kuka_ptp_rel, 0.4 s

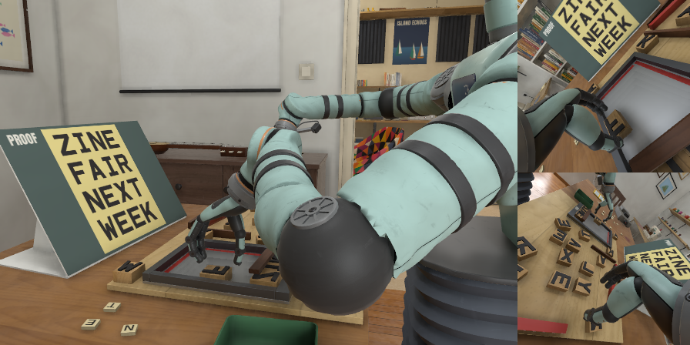R joints 53 80 -42 94 134 -73 -31, 518 -318 122, 0 0 -100, 36 93 0, 52, tips 13 7 105, 18 71 105, 3 71 105. L joints 52 49 -48 121 63 -107 103, 502 142 64, 0 0 -100, -100 0 0, 50, tips 13 -8 105, 18 -70 105, 4 -70 105. Torso joints 186. Base. Camera 261 720 313, 28 -94 -17, -96 -29 0

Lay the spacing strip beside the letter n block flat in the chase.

R: PTP_REL {A1 0.04, A2 -0.06, A3 -0.02, A4 -0.08, A5 0.00, A6 -0.05, A7 0.00}
L: PTP_REL {A1 -1.06, A2 0.04, A3 -1.37, A4 9.18, A5 3.82, A6 -8.92, A7 8.82}
